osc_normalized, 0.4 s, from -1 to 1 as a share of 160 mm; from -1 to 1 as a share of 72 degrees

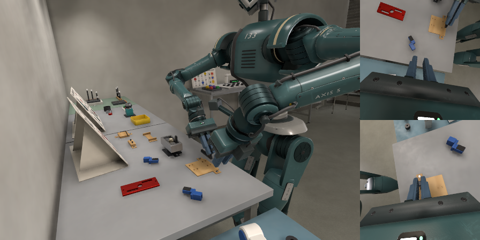R 307 103 76, -11 62 -77, 99 15 -2, 7. L 369 324 156, 11 -57 -82, -98 -20 1, 16. Base. Camera 584 782 421, -23 -93 -28, -96 26 -7

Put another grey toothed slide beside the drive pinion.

[0.351, -0.030, 0.121, -0.175, 0.162, -0.285, 1.00, 0.000, 0.000, 0.000, 0.000, 0.000, 0.000, 0.71, 0.000, 0.000, 0.000]
